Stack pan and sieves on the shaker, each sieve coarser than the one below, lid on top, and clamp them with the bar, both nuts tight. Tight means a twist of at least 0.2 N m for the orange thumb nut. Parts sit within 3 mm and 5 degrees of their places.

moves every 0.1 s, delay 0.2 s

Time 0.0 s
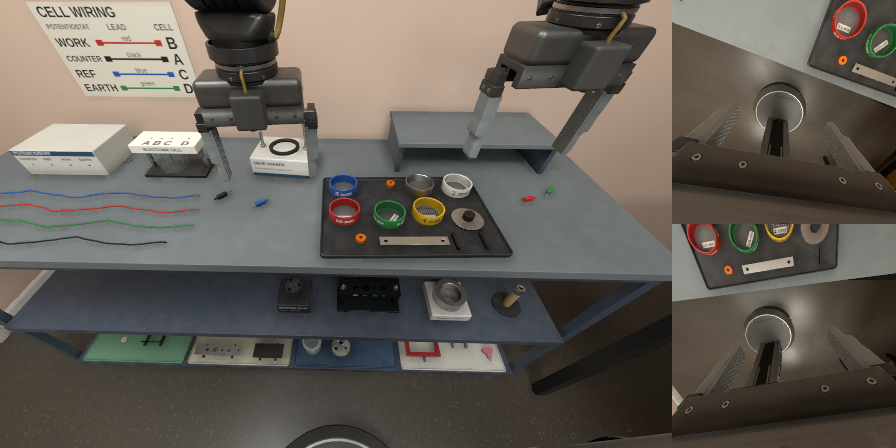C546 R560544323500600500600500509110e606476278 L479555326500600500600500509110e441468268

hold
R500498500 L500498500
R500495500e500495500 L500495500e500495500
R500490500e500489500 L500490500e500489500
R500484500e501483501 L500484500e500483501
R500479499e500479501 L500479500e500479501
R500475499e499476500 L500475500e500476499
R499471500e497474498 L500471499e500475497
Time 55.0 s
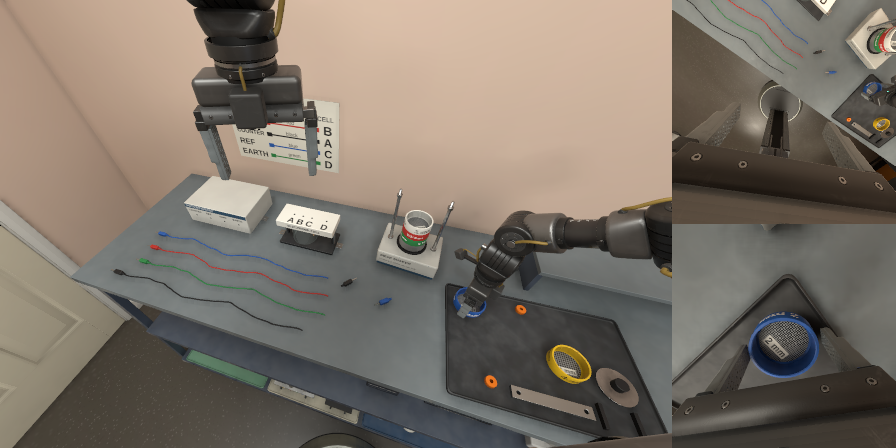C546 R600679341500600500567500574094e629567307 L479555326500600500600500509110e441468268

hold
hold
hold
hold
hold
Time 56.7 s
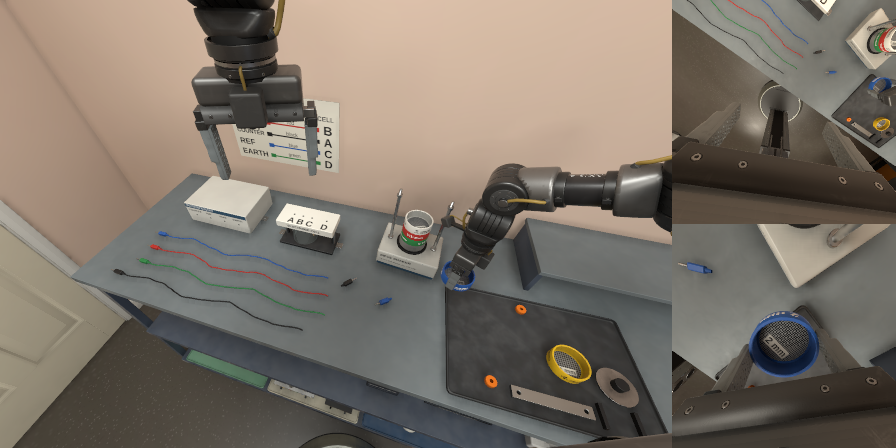C546 R583652348500600500567500574081e623552314 L479555326500600500600500509110e441468268

R461460516
R460460519
R466466524e463473513
R476475534e462477512
R491488542e465489511
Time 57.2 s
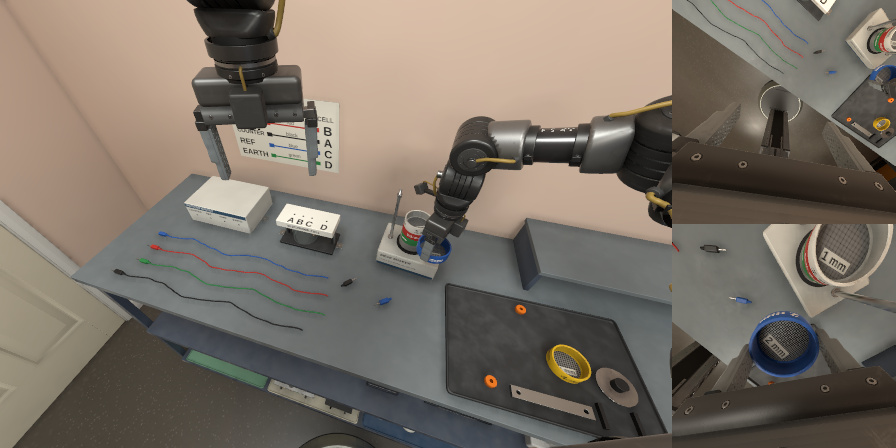C546 R564632356500600500567500574081e608540322 L479555326500600500600500509110e441468268

R503501545e471503510
R513510545e474513510
R518515542e474520510
R517514537
R512510527
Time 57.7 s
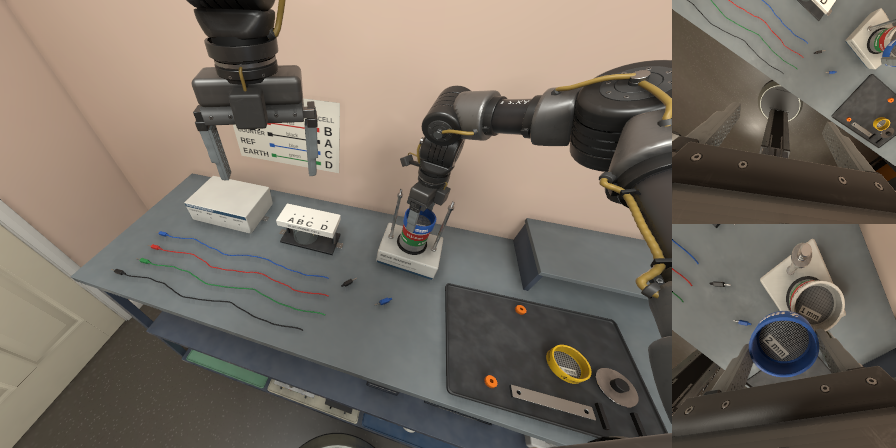C546 R559627376500600500567500574081e591536328 L479555326500600500600500509110e441468268

R507506517
R503503507
hold
hold
hold
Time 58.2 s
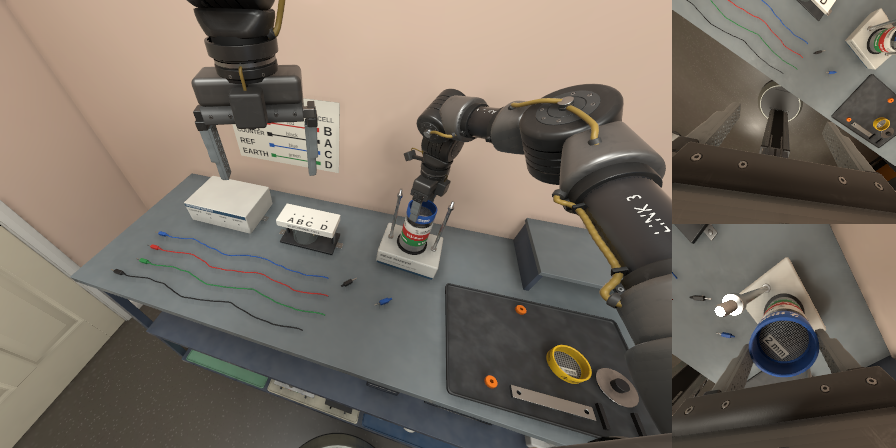C546 R565632388500600500567500574081e581543330 L479555326500600500600500509110e441468268

hold
hold
R499503500
R500507499
R500510499
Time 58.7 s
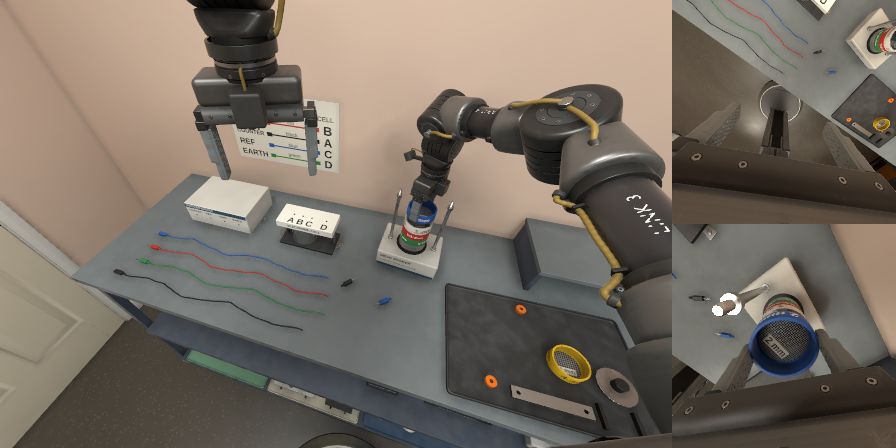C546 R564632388500600500567500574081e581543331 L479555326500600500600500509110e440468268

R500510500
R500509500
R500507499
hold
hold
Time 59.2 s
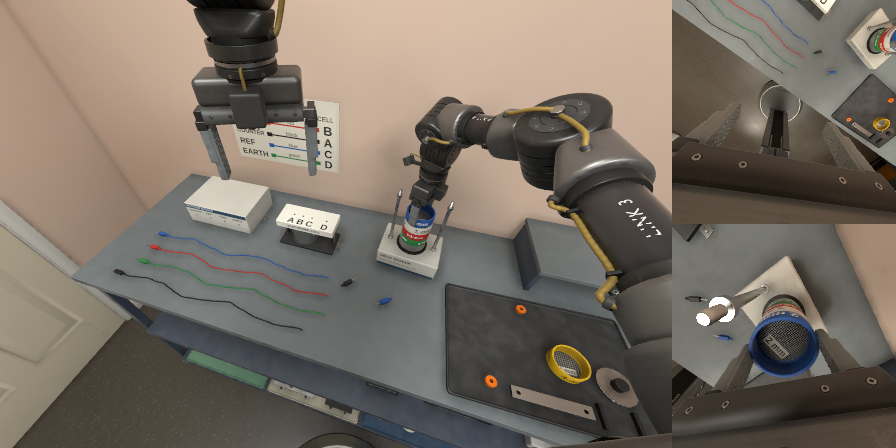C546 R564635388500600500567500574081e580546331 L479555326500600500600500509110e440468268

hold
R500500500500500500513
hold
hold
hold
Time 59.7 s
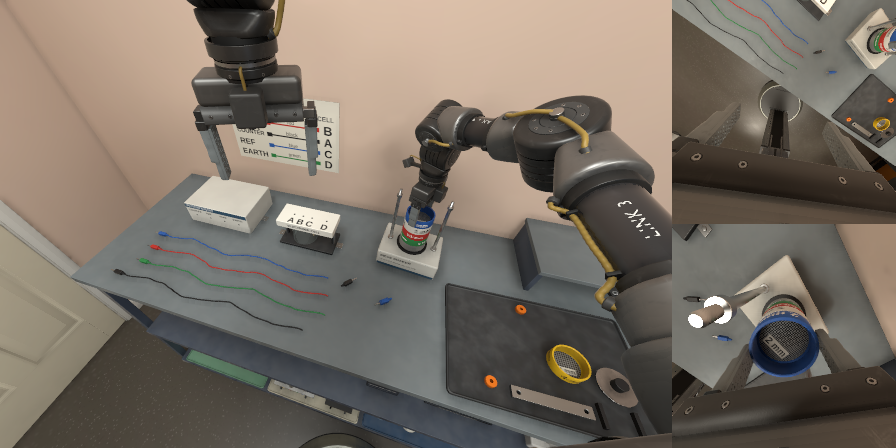C546 R565637388500600500567500574081e581547331 L479555326500600500600500509110e441468268

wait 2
R500497500
R500491500
R498484496
R495479488
R490482475
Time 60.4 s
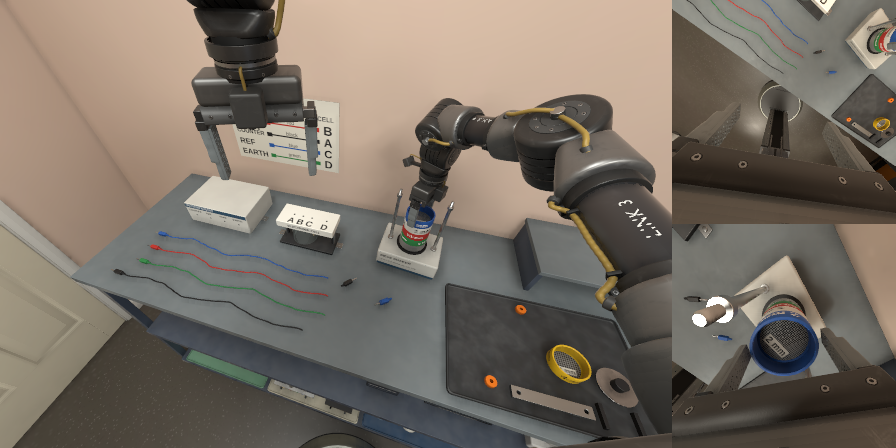C546 R564636388500600500567500574094e581546331 L479555326500600500600500509110e441468268

R484488460e531482491
R484495446
R490498437
R506503437
R527508443
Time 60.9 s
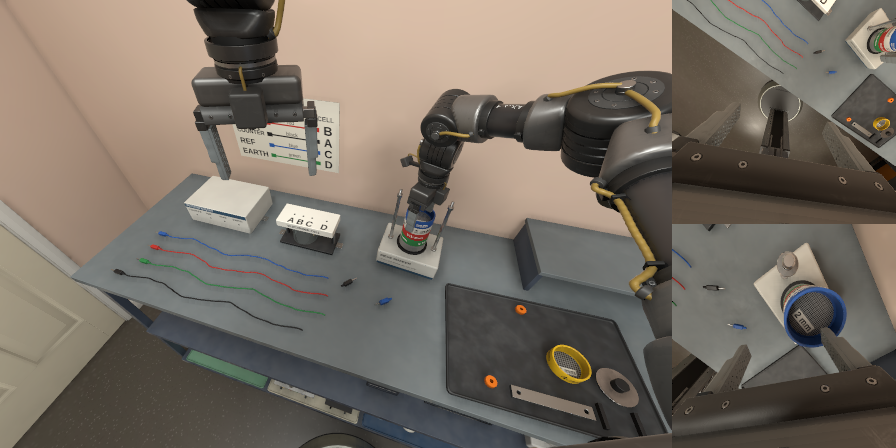C546 R559629374501600501567499574094e593538327 L479555326500600500600500509110e441468268

R545512452e555504473
R555515457e556505468
R558515461
R558515462
R557514462
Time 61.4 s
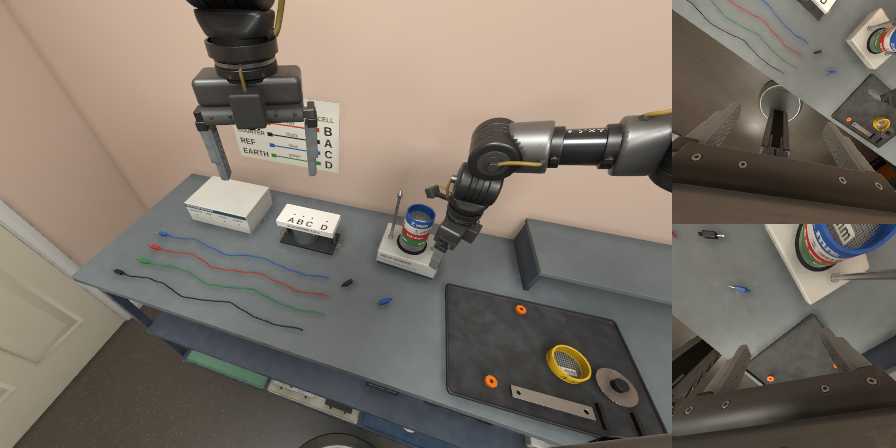C546 R573633347500600501567499574094e619539316 L479555326500600500600500509110e441468268

R556514462
R557514462
R558515462
R557514463e534512444
R558514463e530512442
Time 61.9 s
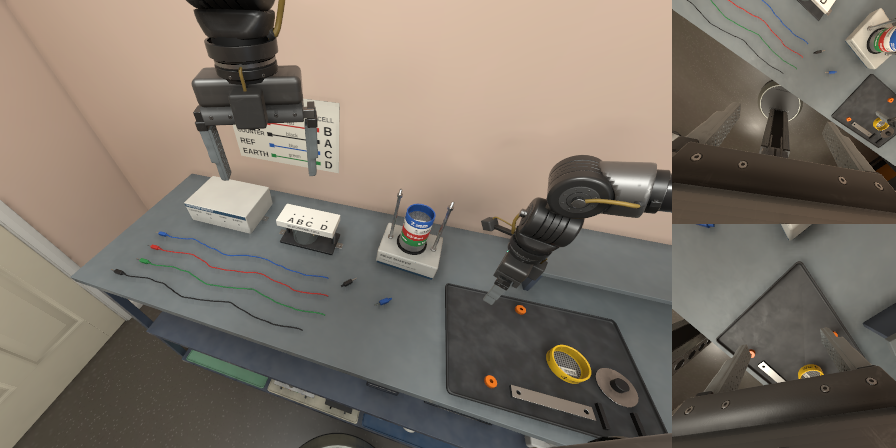C546 R601640329500600500567500574094e643546293 L479555326500600500600500509110e441468268

R557514464e527513440
R557514462
R554520464
R550529467
R539538475
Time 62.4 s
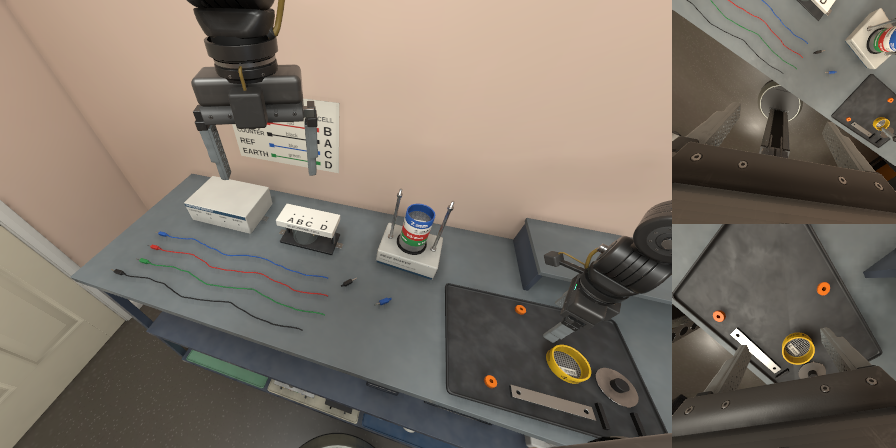C546 R629647311500600500567500574094e658552264 L479555326500600500600500509110e440468268

R525543484
R511538494
R503527499
R500516500
hold
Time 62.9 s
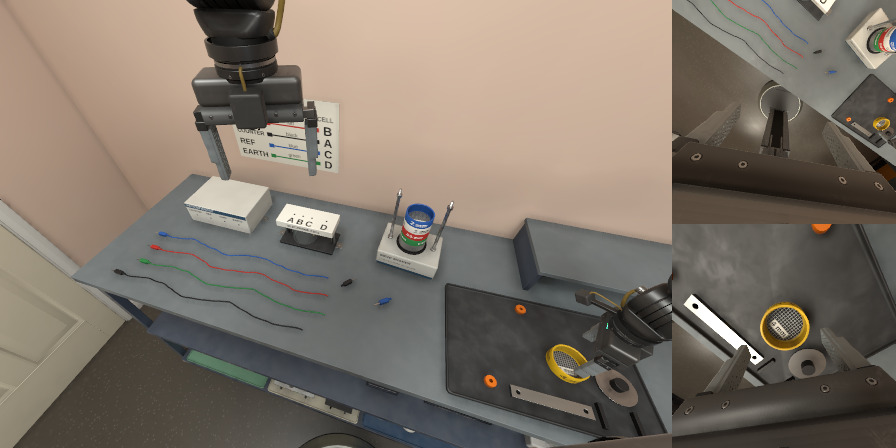C546 R646665300500600500567500574094e660557255 L479555326500600500600500509110e440468269

hold
hold
hold
R499505501
R499511501
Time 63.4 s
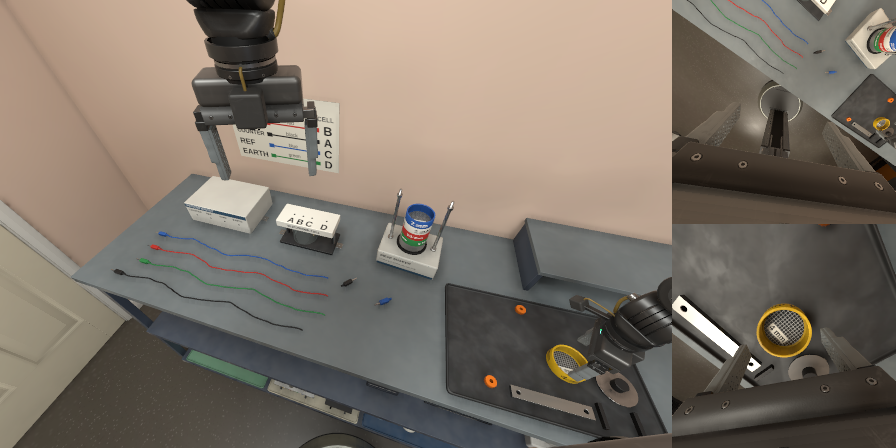C546 R647669300500600500567500574094e660557257 L479555326500600500600500509110e440468269

R499518500
R499522500
R499521500e496509511
R500515500500500500479e498508505
R500508500
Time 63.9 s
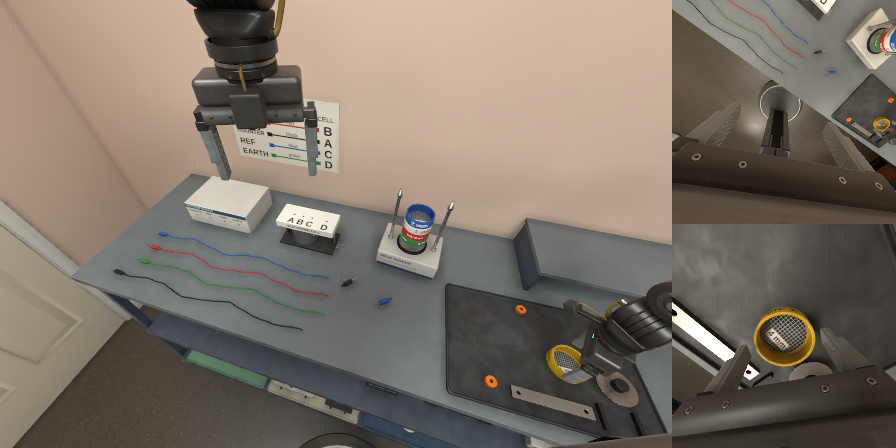C546 R646675300500600500567500574094e659558261 L479555326500600500600500509110e441468268

hold
hold
hold
hold
R500499500
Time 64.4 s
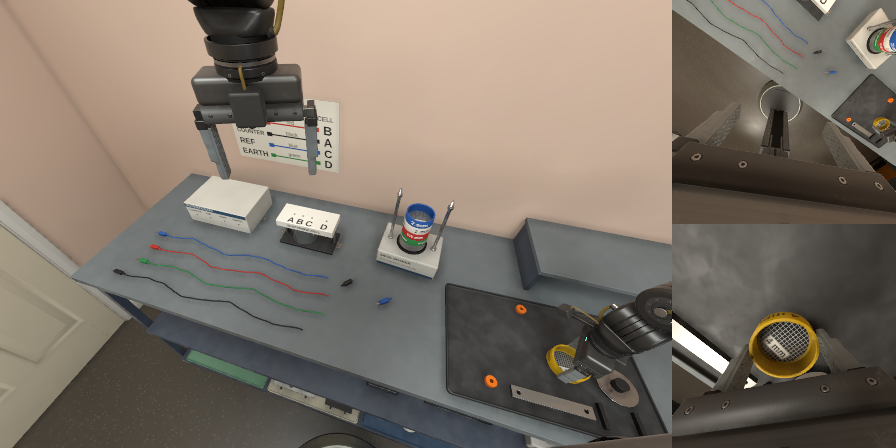C546 R646679300500600500567500574081e658561263 L479555326500600500600500509110e441467268

R500493500
R499485500
R493473504
R485463512
R470462523
R458466533
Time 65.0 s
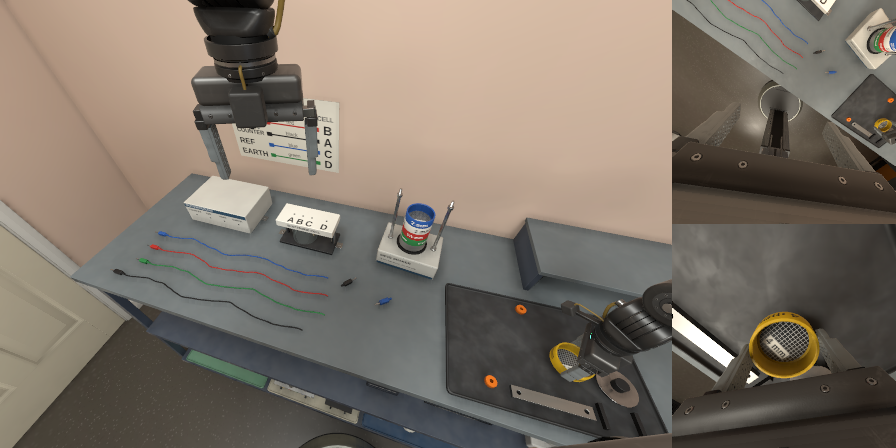C546 R645674300500600500567500574081e659559260 L479555326500600500600500509110e440467268

R449469540
R447469542
R447469541
R447468541
R447468540
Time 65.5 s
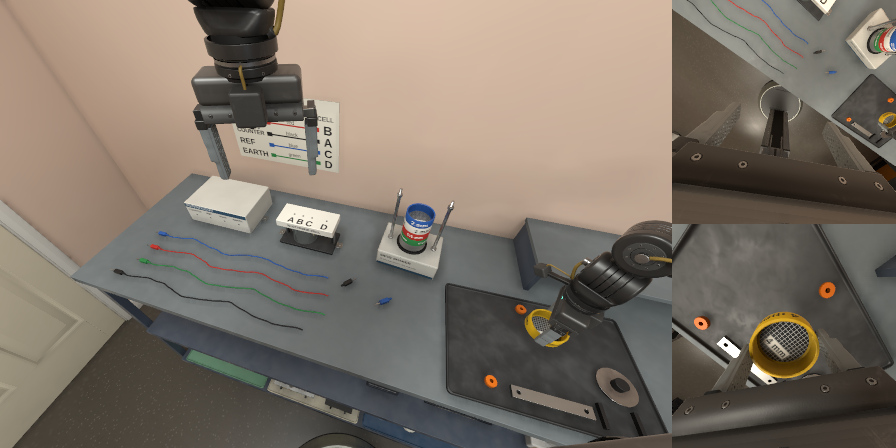C546 R628658314500600500567499574081e655556273 L479555326500600500600500509110e441467268

R447468540
R448469540e463479549
R447469541e458470548
R448468541e453469545
R447468540e449468541
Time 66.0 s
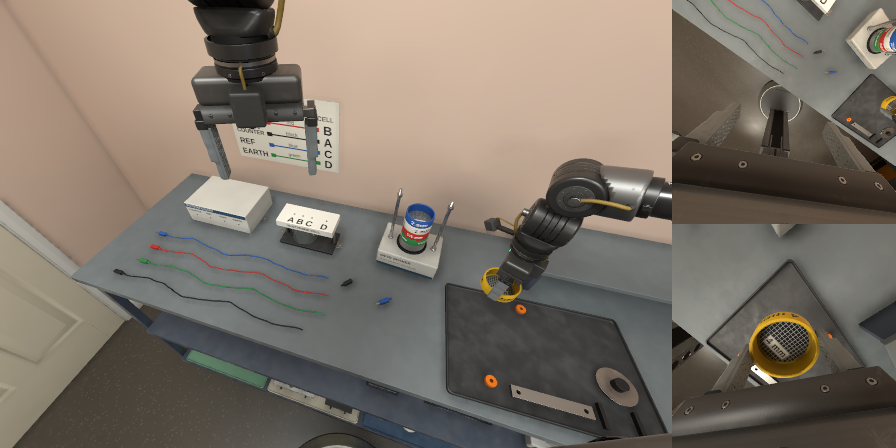C546 R600641336500600500567500574081e640550298 L479555326500600500600500509110e440468268

R447468540e447469536
R448469541
R450471542e444479528
R455475544e441479524
R468485547e445488520
